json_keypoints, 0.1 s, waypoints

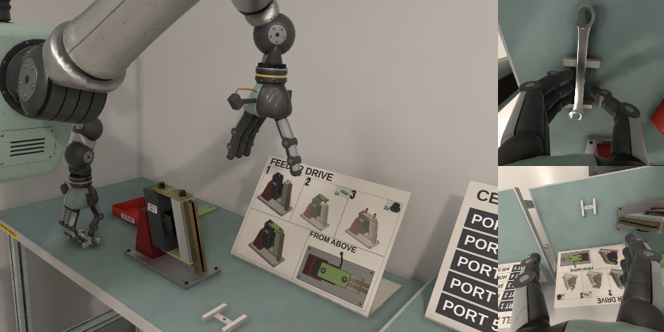R 405 -371 366, 0 0 -100, 0 100 0, 126, tips 0 -75 145, 23 74 147, 0 74 147, -23 74 147. L 310 218 21, 1 -1 -100, 100 6 1, 25, tips 0 23 145, 23 -21 146, 0 -21 146, -23 -21 146. Base. Camera -239 -937 598, 70 66 -28, 70 -71 6
{"right": {"points": [405.5, -371.5, 486.2, 405.2, -444.5, 366.2, 405.3, -298.4, 366.3], "thumb": [0.0, -75.3, 145.1], "index": [23.0, 73.6, 146.7], "middle": [0.0, 73.6, 146.7], "ring": [-23.0, 73.6, 146.7]}, "left": {"points": [309.0, 218.6, 141.3, 332.4, 219.0, 21.4, 287.0, 216.3, 21.2], "thumb": [0.0, 22.5, 144.7], "index": [23.0, -20.9, 146.4], "middle": [0.0, -20.7, 146.3], "ring": [-23.0, -20.8, 146.2]}, "base": [0.0, 0.0, 0.000]}

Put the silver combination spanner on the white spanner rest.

{"right": {"points": [405.9, -371.0, 486.2, 405.7, -443.9, 366.2, 405.8, -297.8, 366.3]}, "left": {"points": [309.7, 217.4, 141.3, 327.9, 218.8, 21.3, 291.3, 216.6, 21.4], "thumb": [0.0, 17.6, 144.7], "index": [23.0, -14.9, 146.4], "middle": [0.0, -15.7, 146.3], "ring": [-23.0, -16.8, 146.1]}, "base": [0.1, 0.1, 0.000]}
